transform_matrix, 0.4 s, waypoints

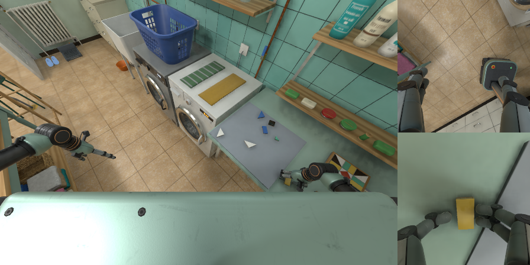R 260 -512 4, 1 3 -100, 47 88 4, 38, tips 0 -28 129, 12 27 131, -12 27 131. L 345 511 157, 0 0 -100, 0 -100 0, 126, tips 0 75 145, 12 -74 147, -12 -74 147. Base. Camera 118 0 801, 50 0 -87, 0 -100 0
right matrix: -0.881 0.474 0.015 0.260 0.474 0.880 0.033 -0.512 0.003 0.036 -0.999 0.004; gripper: 0.038; thumb: 0.000 -0.028 0.129; index: 0.012 0.027 0.131; middle: -0.012 0.027 0.131
left matrix: 1.000 -0.001 -0.002 0.345 -0.001 -1.000 -0.002 0.511 -0.002 0.002 -1.000 0.157; gripper: 0.126; thumb: 0.000 0.075 0.145; index: 0.012 -0.074 0.147; middle: -0.012 -0.074 0.147
base: 0.000 0.000 0.000

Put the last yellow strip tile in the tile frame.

right matrix: -0.876 0.482 0.019 0.260 0.482 0.875 0.034 -0.513 0.000 0.039 -0.999 0.000; index: 0.012 0.026 0.131; middle: -0.012 0.026 0.131
base: 0.000 0.000 0.001
